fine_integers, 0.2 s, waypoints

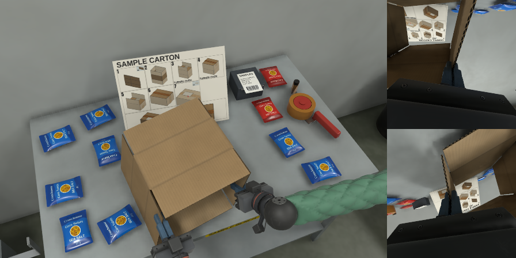R 819 44 121, 82 16 -55, -8 98 18, 3. L 790 310 167, 99 6 11, -8 98 17, 3. Base. Camera 396 385 1110, 55 -25 -80, -39 -92 2
81899,4444,12097,179,21669,2393,321,79026,31048,16702,832,14652,1903,278,0,0,0

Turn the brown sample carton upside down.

81927,4430,12132,196,21669,2373,39,79030,31104,16676,773,14663,1895,34,-9,-1,-1
